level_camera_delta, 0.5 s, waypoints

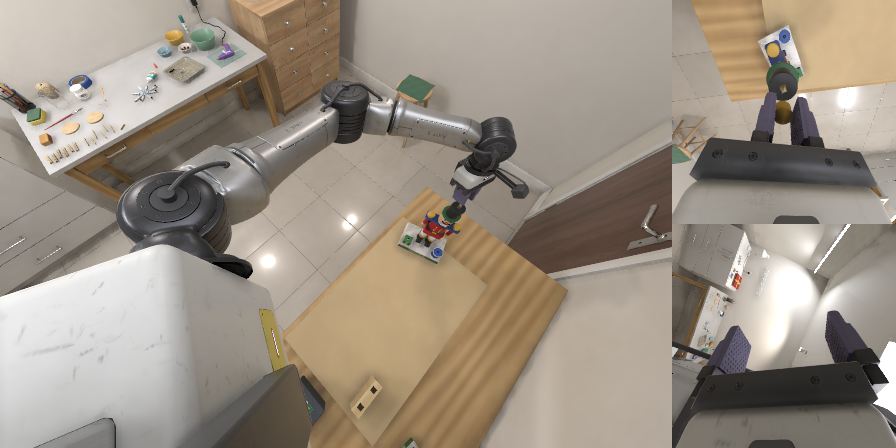R -207 -176 -398, -97 20 15, -25 -84 -48, 94. L 354 538 314, 11 97 -20, -88 0 -47, 21. Base. Head 69 67. Camera 904, 0 92 39, 100 0 0

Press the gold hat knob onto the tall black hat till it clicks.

R500500500500501500500 L503502497501500500479 B500500500
